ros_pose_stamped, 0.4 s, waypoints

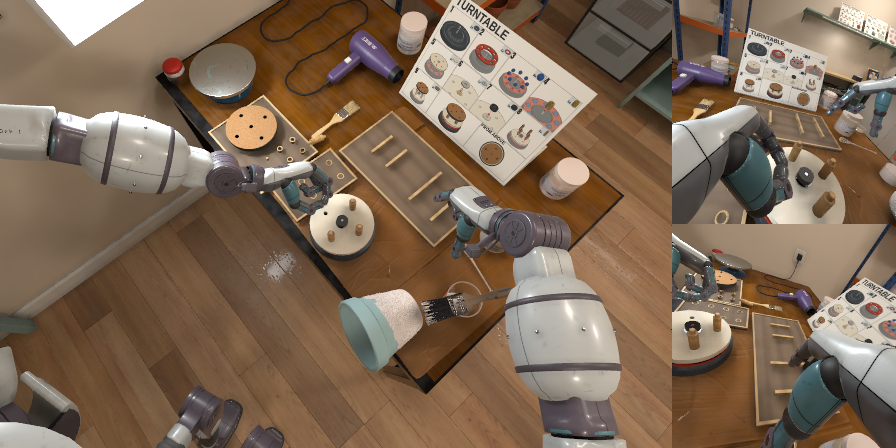R 865 -250 867, -12 13 -98, 74 68 0, 85, tips 21 -14 152, 21 130 153, 9 54 93. L 768 32 847, -10 -75 -65, -99 14 -1, 0, tips 24 -49 133, 28 -64 135, 9 -55 79. Base. Camera 481 -184 1695, 29 18 -94, 51 -86 -1
right_pose: {position: {x: 0.8653, y: -0.2501, z: 0.8674}, orientation: {x: -0.401, y: -0.912, z: -0.034, w: 0.080}}
right_gripper: {position: 0.0849}
right_thumb: {thumb_x: 0.0215, thumb_y: -0.0136, thumb_z: 0.1519}
right_index: {index_x: 0.0214, index_y: 0.1296, index_z: 0.1527}
right_middle: {middle_x: 0.0089, middle_y: 0.0539, middle_z: 0.0927}
left_pose: {position: {x: 0.7680, y: 0.0316, z: 0.8465}, orientation: {x: 0.595, y: -0.688, z: 0.277, w: 0.310}}
left_gripper: {position: 0.0000}
left_thumb: {thumb_x: 0.0239, thumb_y: -0.0493, thumb_z: 0.1328}
left_index: {index_x: 0.0282, index_y: -0.0643, index_z: 0.1354}
left_middle: {middle_x: 0.0087, middle_y: -0.0554, middle_z: 0.0790}
base: {forward: 0.0000, left: 0.0000, turn_left: 0.000}

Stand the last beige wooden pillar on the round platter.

right_pose: {position: {x: 0.8649, y: -0.2491, z: 0.8678}, orientation: {x: -0.401, y: -0.912, z: -0.033, w: 0.080}}
right_thumb: {thumb_x: 0.0215, thumb_y: -0.0123, thumb_z: 0.1526}
right_index: {index_x: 0.0214, index_y: 0.1298, index_z: 0.1526}
right_middle: {middle_x: 0.0089, middle_y: 0.0539, middle_z: 0.0919}
left_pose: {position: {x: 0.7888, y: 0.0554, z: 0.8765}, orientation: {x: 0.526, y: -0.762, z: 0.260, w: 0.274}}
left_gripper: {position: 0.0009}
left_thumb: {thumb_x: 0.0239, thumb_y: -0.0483, thumb_z: 0.1327}
left_index: {index_x: 0.0273, index_y: -0.0677, index_z: 0.1352}
left_middle: {middle_x: 0.0087, middle_y: -0.0552, middle_z: 0.0905}
base: {forward: 0.0001, left: 0.0001, turn_left: 0.000}
